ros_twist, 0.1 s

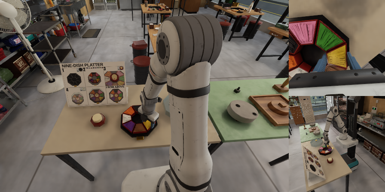R 412 60 843, 0 0 -100, -74 -67 0, 55. Base. Camera 4 139 1486, 70 -10 -70, -14 -99 0

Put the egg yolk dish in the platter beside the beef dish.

twist: {linear: {x: 0.000, y: 0.000, z: -0.015}, angular: {x: 0.00, y: 0.00, z: 0.00}}
gripper: {position: 0.045}
cmd_vel: {linear: {x: 0.000, y: 0.000}, angular: {z: 0.00}}
